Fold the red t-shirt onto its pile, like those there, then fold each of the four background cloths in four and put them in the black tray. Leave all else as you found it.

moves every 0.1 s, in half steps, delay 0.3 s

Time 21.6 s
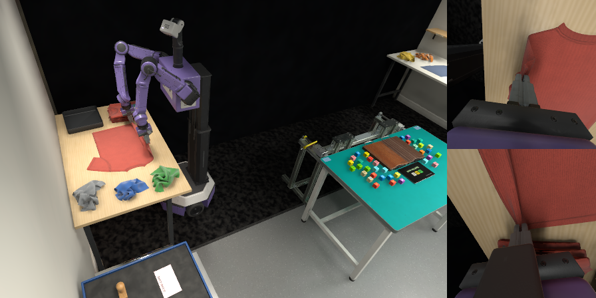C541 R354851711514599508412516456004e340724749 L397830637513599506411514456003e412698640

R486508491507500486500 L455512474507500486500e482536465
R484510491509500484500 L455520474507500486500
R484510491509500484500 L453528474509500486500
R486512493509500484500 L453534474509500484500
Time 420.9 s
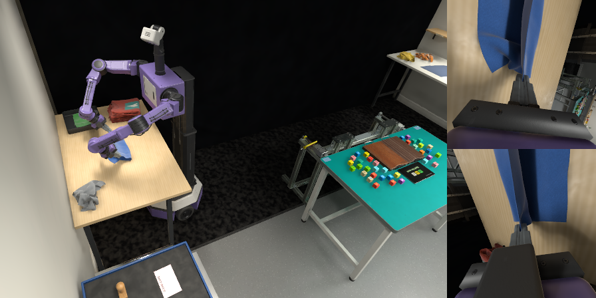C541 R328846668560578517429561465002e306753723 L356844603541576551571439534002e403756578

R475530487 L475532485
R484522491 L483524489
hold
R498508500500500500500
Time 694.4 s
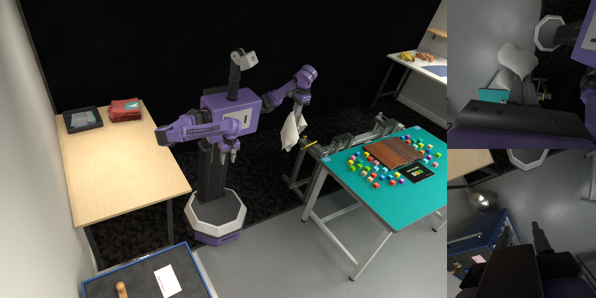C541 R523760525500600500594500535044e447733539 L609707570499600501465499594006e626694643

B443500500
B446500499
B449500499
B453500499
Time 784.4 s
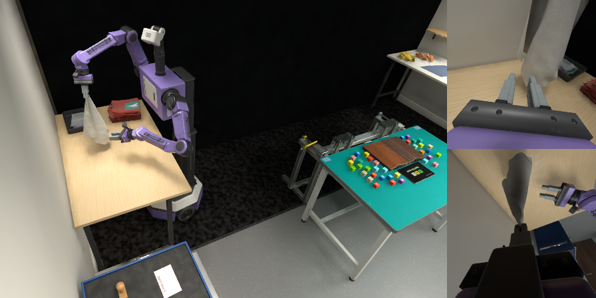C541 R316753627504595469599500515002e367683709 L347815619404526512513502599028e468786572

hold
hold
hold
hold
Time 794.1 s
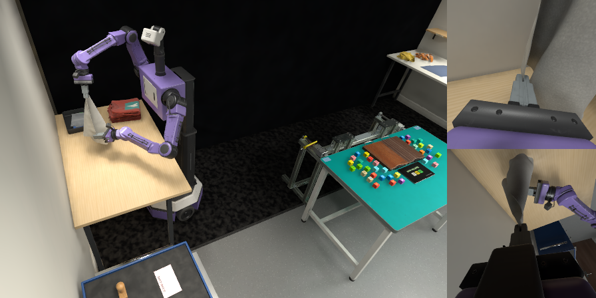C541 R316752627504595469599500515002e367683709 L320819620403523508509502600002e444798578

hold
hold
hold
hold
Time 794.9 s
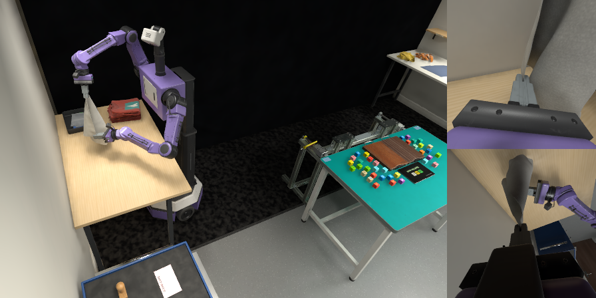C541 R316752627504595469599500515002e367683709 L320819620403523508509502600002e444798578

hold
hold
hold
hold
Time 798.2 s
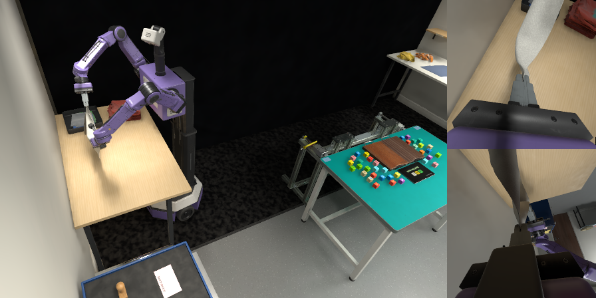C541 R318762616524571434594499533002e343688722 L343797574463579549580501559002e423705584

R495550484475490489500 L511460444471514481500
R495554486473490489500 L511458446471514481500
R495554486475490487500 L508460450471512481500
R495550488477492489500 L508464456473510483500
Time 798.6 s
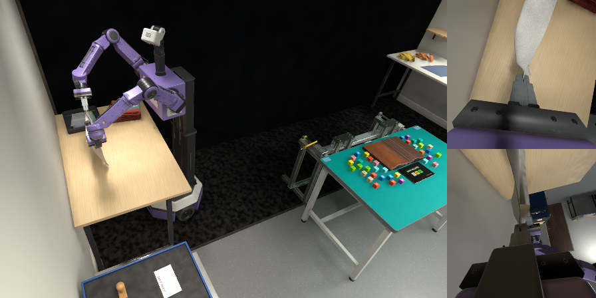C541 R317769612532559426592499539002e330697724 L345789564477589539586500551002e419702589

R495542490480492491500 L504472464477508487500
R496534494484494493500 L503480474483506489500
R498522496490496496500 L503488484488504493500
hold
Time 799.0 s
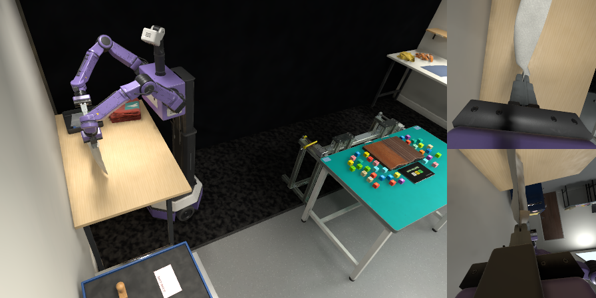C541 R317776609540545420590499544002e318709726 L346781556488596525589499546002e415701594

hold
hold
hold
hold
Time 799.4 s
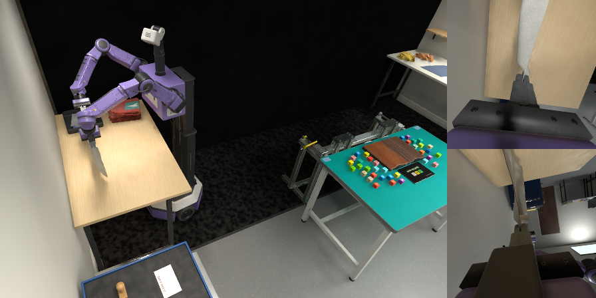C541 R316778609542541419589499546002e315714726 L346779554491598520590499544002e414700596

hold
hold
hold
L500506500
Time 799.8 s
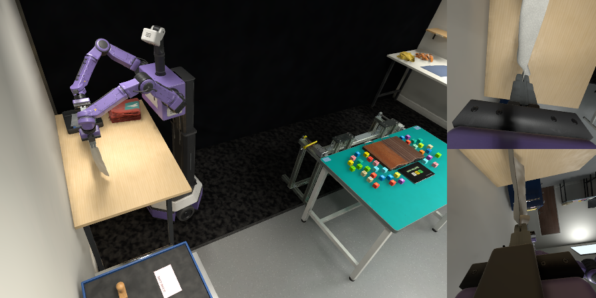C541 R316778609542541419589499546002e316714726 L346779554491598520590499544002e414700596

R500506500
hold
hold
hold
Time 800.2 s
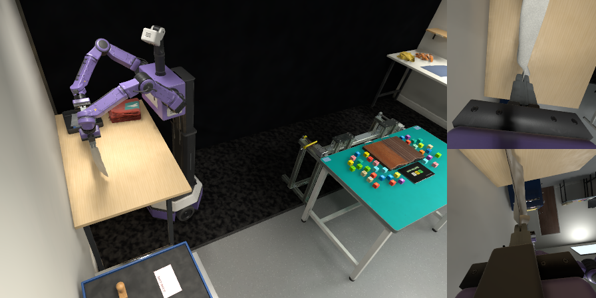C541 R316778609542541419589499546002e316714726 L346779554491598520590499544002e414700596

hold
hold
hold
hold
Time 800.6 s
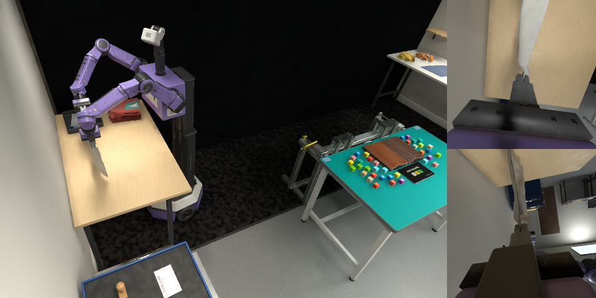C541 R316778609542541419589499546002e315714726 L346779554491598520590499544002e414700596

hold
hold
hold
hold
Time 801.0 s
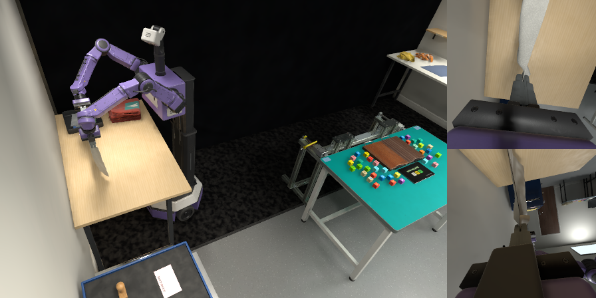C541 R316778609542541419589499546002e315714726 L346779554491598520590499544002e414700596

hold
hold
hold
hold
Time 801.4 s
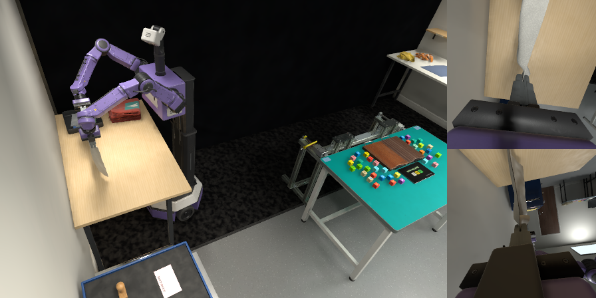C541 R316778609542541419589499546002e316714726 L346779554491598520590499544002e414700596

hold
hold
hold
hold
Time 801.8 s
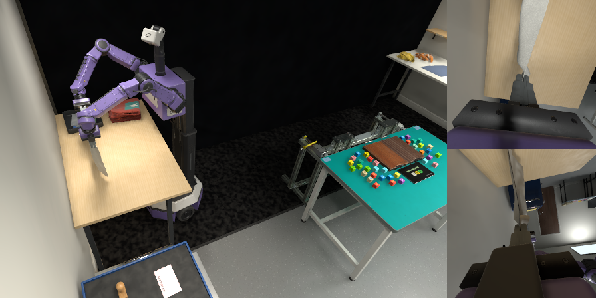C541 R316778609542541419589499546002e316714726 L346779554491598520590499544002e414700596

hold
hold
hold
hold
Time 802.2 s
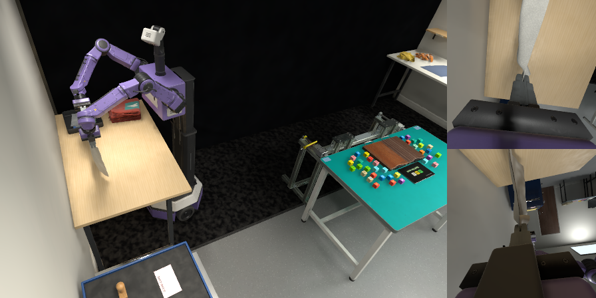C541 R316778609542541419589499546002e316714726 L346779554491598520590499544002e414700596

hold
hold
R510512504 L510512502
R518518509 L520518505
R529526513498500502500 L532526506502500498500
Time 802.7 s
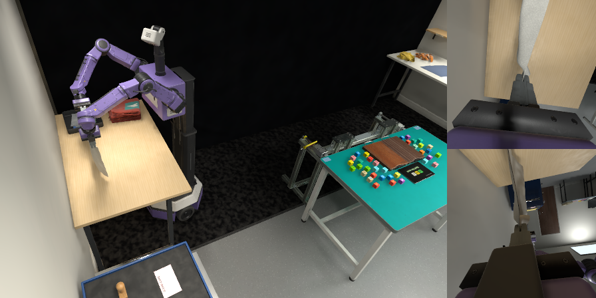C541 R316778609542541419589499546002e316714726 L346779554491598520590499544002e414700596

R537532518498500504500 L540532508502500496500
R547540524498500506500 L549538512502500494500
R555544529498498506500 L557542517504500494500
R560542533496498506500 L565542523504500492500
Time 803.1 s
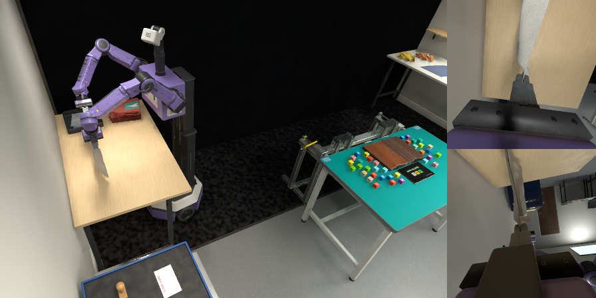C541 R320781611541541419589500545002e315715728 L351782555492597521590498544002e416699596

R562540535496498506500 L567540527504500492500
R562536537496500508500 L569536531504500490500
R562536537496500510500 L568534533504502490500
R564534539496500510500 L566534533506500490500
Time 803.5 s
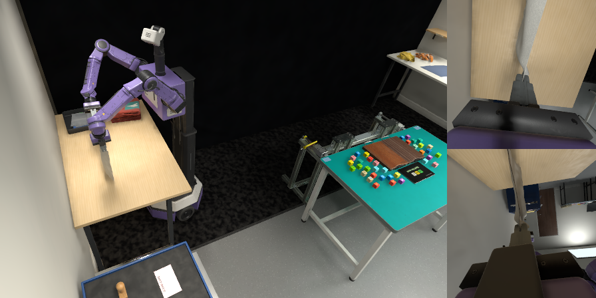C541 R330788616540541418589504546002e312719734 L361789559496597523589493545002e420696597

R564536537496498510500 L564534533506500490500
R562538535494498510500 L562536533507500488500
R560540533494498510500 L562540533507502488500
R558544533493500512500 L558544533507502488500
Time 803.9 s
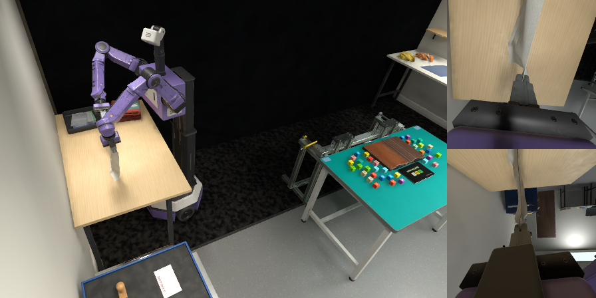C541 R342793622538541417588511545002e309728743 L373794564501597526589487544002e424693598

R556546533493500512500 L556546533507500488500
R554550533493500512500 L553552531507500488500
R551554531493500512500 L551554529507500488500
R549558530493500512500 L549556528507500488500
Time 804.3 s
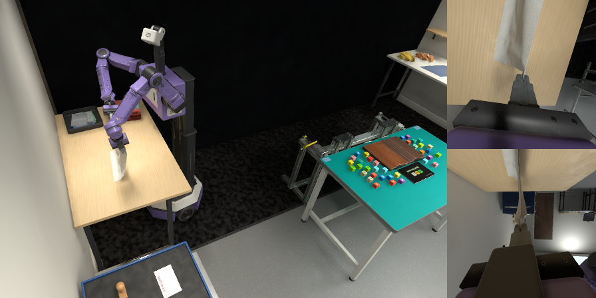C541 R352799628536540416587518545002e307746751 L383800570508595529588480543002e425692599

R549558530493500512500 L551556529507500486500
R553558531493502512500 L555556531507500486500
R555554531493502514500 L557554531507500486500
R557552531491500514500 L557552531507500484500
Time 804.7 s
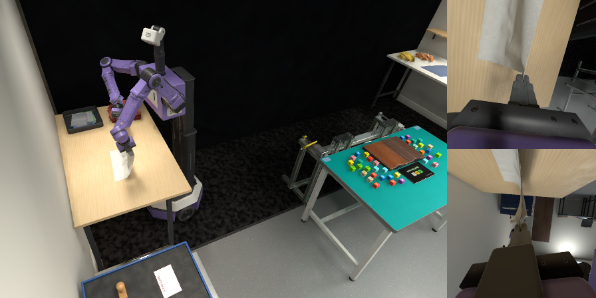C541 R361808633533539414585526545002e310763757 L392809575515593533586472542002e422694597

R557548531491500516500 L555550529509500484500
R553546529491500514500 L551546527509500484500
R547540524493500514500 L547542524507500486500
R539532520494500510500 L537534520505500488500
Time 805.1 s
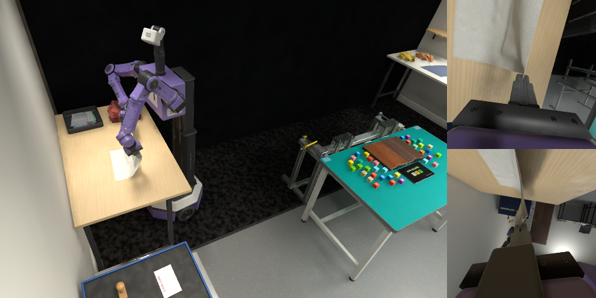C541 R371816638529538412583536543002e316777761 L402818580523590537583462541002e419698595

R531526516496500508500 L529526515504500492500
L517516511
R508512504
R502508500500500502500
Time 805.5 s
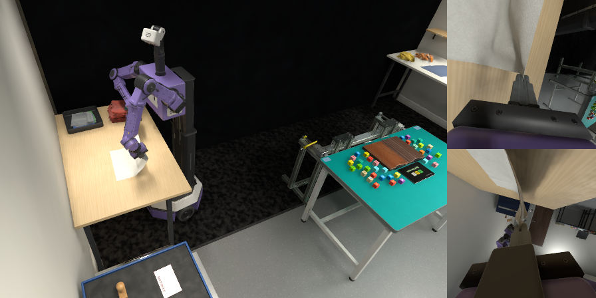C541 R378821642526536411580543541002e321784764 L409823584529587540580455540002e416701593

hold
hold
hold
L500506500
hold
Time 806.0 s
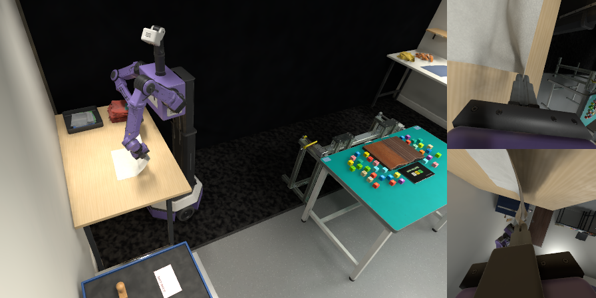C541 R379822642526536411580544541002e321785764 L410824584530586541580454539002e416701593

R494508498498500502500 L492508496500500498500
R484510495 L484512491502500496500
R472516491498500504500 L473516487
R465520486498500504500 L463518484502500496500
R459526482498500506500 L455522480502500494500
R457528482498500506500 L451528480504500494500
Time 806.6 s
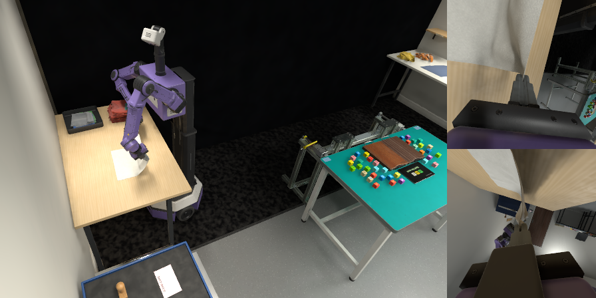C541 R377822641526536410579545541002e321785764 L408825583531586542579453539002e414703592

R453532482498500508500 L449532479504500494500
R453534480498502508500 L451536480
R455538480500504508500 L451538480502500496500
R457540482502504508500 L453542480502500496500
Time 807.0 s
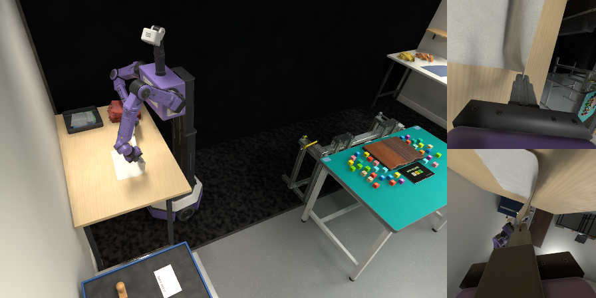C541 R370826638524535410578549540002e320784763 L399828580534583543577449538002e409710590

R457542484504504508500 L453544480502500496500
R455542484504504508500 L455546480502500496500
R457544484504504506500 L455546478502500496500
R459544484506506506500 L455544478502500496500
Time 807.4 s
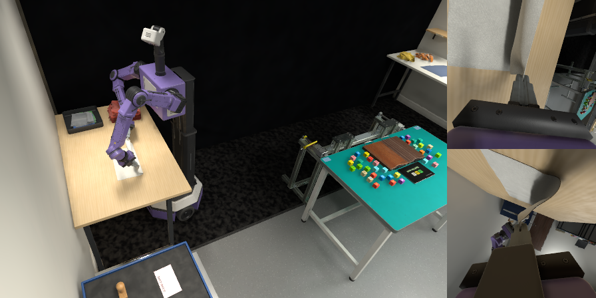C541 R362832635521537409576552539002e320785761 L391834576536582545576446537002e403720588

R461544484506506504500 L455544480502500494500
R461544484508506504500 L457544482502500494500
R459544484508506504500 L457546482502500492500
R461544486510506504500 L457546482504500492500
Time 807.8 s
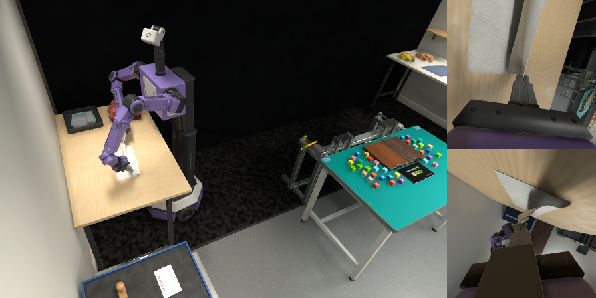C541 R354839632517540410575554538002e319786758 L383841572539580546574443536002e399731586

R465540488508506502500 L461544482504500492500
R469536488508504502500 L467542482504500494500
R476532491508504502500 L475536487502500496500
R482526491506504502500 L480528491502500496500
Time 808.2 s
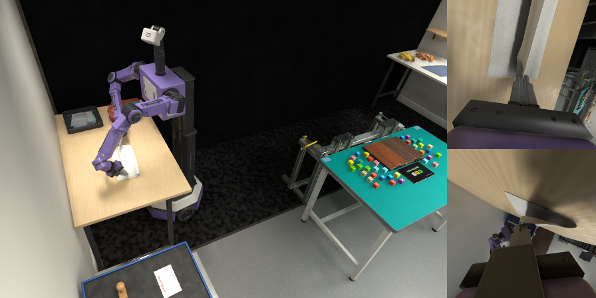C541 R347845629513545412576553538002e318787754 L375848569543577548571439534002e396746585

R488518495 L488518495
R494512498502502500500 L494512498
hold
hold
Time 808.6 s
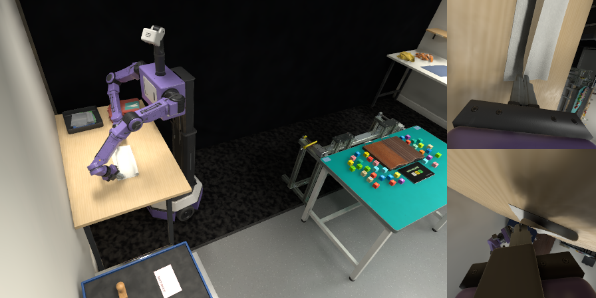C541 R343849628511548413576552538002e317787751 L371853567545575549570436533002e395758586

hold
R500504502500500500514 L502506500500500500514
hold
hold
L500504500
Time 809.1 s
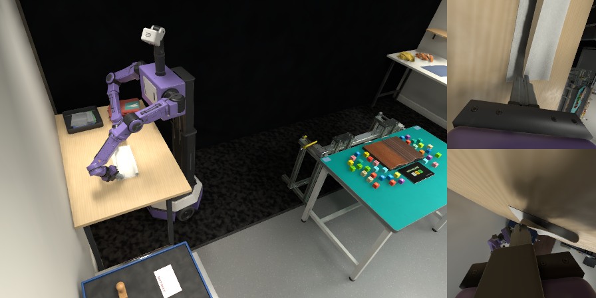C541 R343850628511548413576552538002e317787751 L371853567545575549570436533002e396758586

hold
hold
L500506500
hold
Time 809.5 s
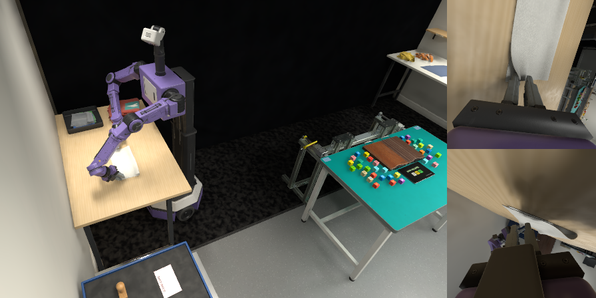C541 R343849628511548413576552538016e317786751 L371853567545575549570436533016e396758586

hold
R492502506502500500500 L494502496498500502500
R483496513502500498500 L488496491498500504500
R477488519506502496500 L483488487496500508500
R475482523510504493500 L481480487493500514500
R477470521516506491500 L481470487489500519500
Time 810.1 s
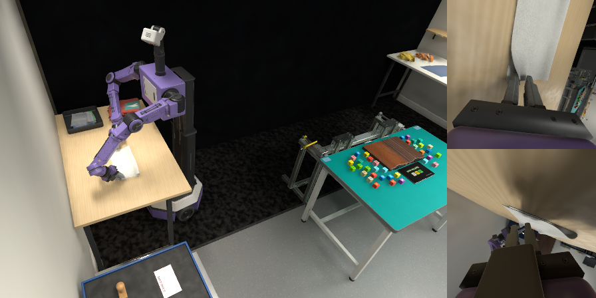C541 R342849629511549413576552539016e316785752 L370852567544576548570437534016e395758586

R479464519523508487500 L483464485487500525500
R485462513527512487500 L489460485485500525500
R490464509531516486500 L495462486485500525500
R496470504531518488500 L499464488487500521500
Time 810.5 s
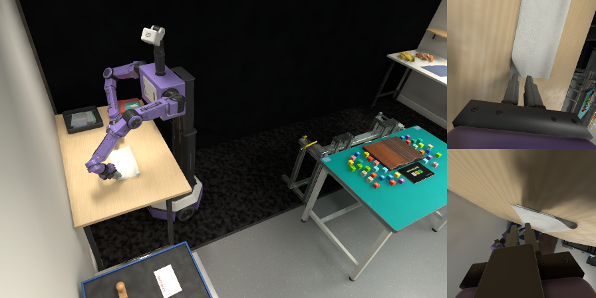C541 R338844632511555417580544540016e311773752 L366847564536582544576447537016e396747585

R500474500529520489500e484440461 L502466490489500517500
R504480496526522491500e488452461 L504470492491498514500
R506480496524524491500e492462462 L506472492491498512500
R508480494524524493500e494466456 L508474492494498510500
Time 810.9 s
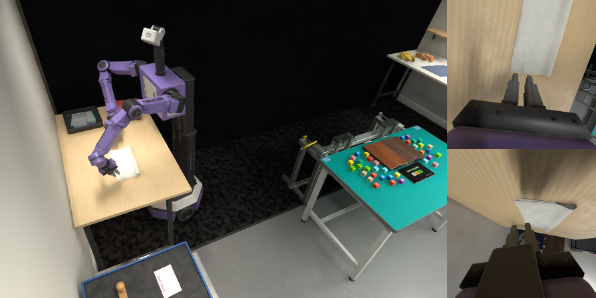C541 R336838634508568427588530538016e306759745 L366839562524590537583461541016e398732586

R510482493524526493500e494468454 L510476493494500510500
R510482491522526493500 L510476491494500510500
R513482489522528495500 L513478489494500510500
R515482489520528497500 L513478487496500508500
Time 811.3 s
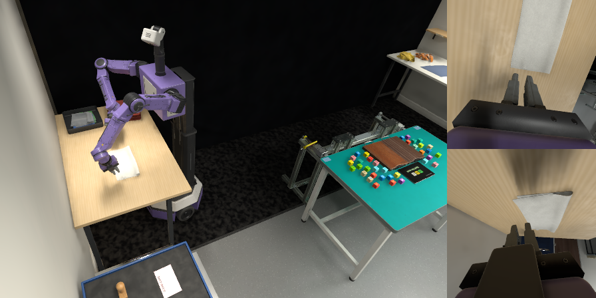C541 R337834633501578437594521528016e305753738 L367833561517593533585469543016e401724587

R515482487518528497500 L513478487496498508500
R515484485516530497500 L513478487496498508500
R515488483516530497500 L513478487494498508500e526470497
R517490483516530497500 L515480487494500506500
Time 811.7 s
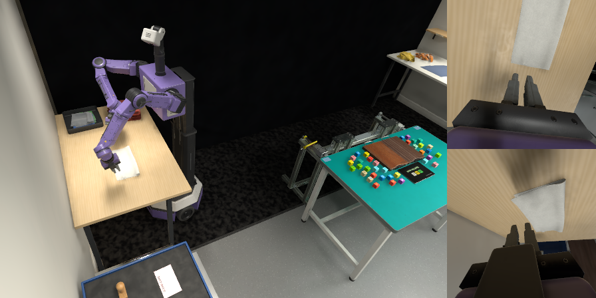C541 R339830632494585447598515514016e305748729 L369828559512595530586475544016e405718587

R519492485514530497500 L513482487496500506500
R519496485512532497500 L513482487496500506500
R517498485510532497500 L515482487496498506500
R517502483508532496500 L515480487494498504500
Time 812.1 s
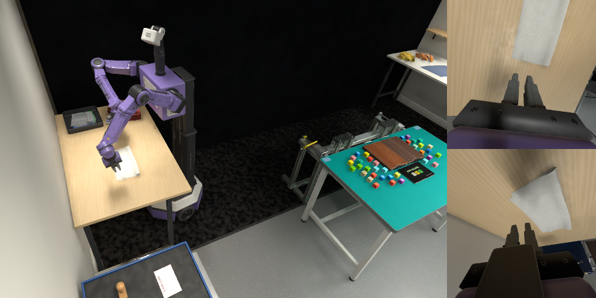C541 R342827630487590458599512497016e306745718 L372823556507596527587481546016e410712587

R517504483506532494500 L515480487494498504500
R517506483506532494500 L515480489494500504500
R517506483506532492500 L515480489496500504500
R519506483506532492500 L517480489496500504500
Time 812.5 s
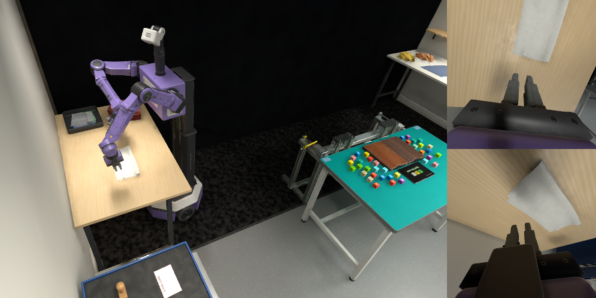C541 R344826627482592466597510478016e309745710 L374819554504597524587485547016e413708588

R521504479506532490500 L519480489496498504500
R523506479506532490500 L519480489494498504500
R523506477509532488500 L519482489494498504500
R525508477509532488500 L519482489494498504500
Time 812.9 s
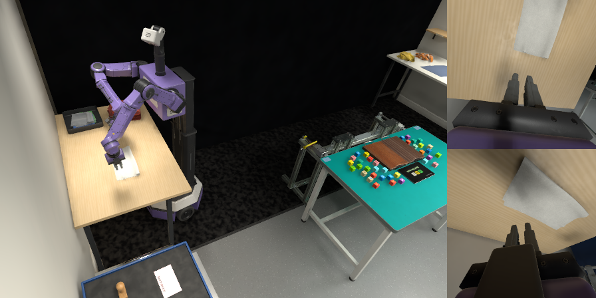C541 R348826625481594473591507459016e312746702 L377814552501598521587489548016e417704589

R525506475509534486500 L519482489494498504500
R527506473509534486500 L519482489
R527508473509534486500 L519482487494498502500
R527506471509534486500 L521484487494498502500
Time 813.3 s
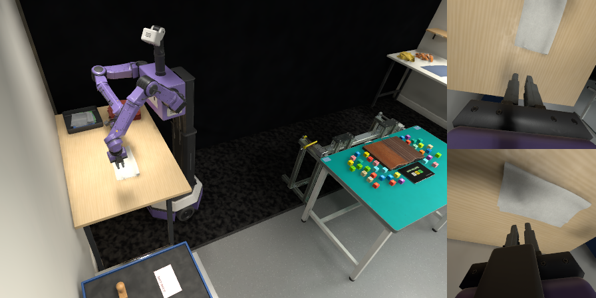C541 R352827621483597482581503442016e315748695 L380810550499599517587493549016e421700590

R528506469511536485500 L523484487494498502500
R530508469511538485500 L523484489494498502500
R528508469511536485500 L523484489
R527508471509534486500 L520486491496498500500
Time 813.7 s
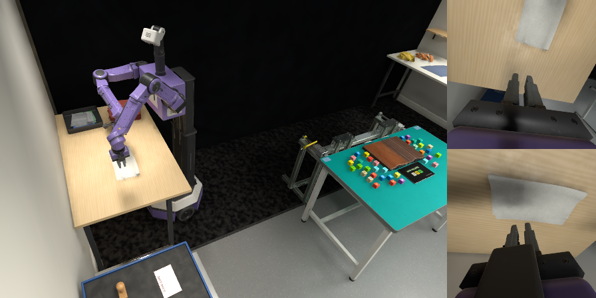C541 R357827617489599490567500426016e320752689 L384806548497599513586496550016e424697592

R523508473509530488500 L518488493496498500500
R519508479506524490500 L514492495
R515508485504518492500 L512494495
R508506490502512494500 L508500498498500500500
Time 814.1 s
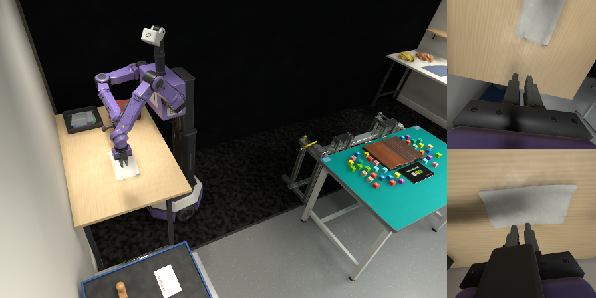C541 R363827612496600498550501413016e325755683 L388802546496599511586498552016e427694594

hold
hold
hold
R500516500500500500540
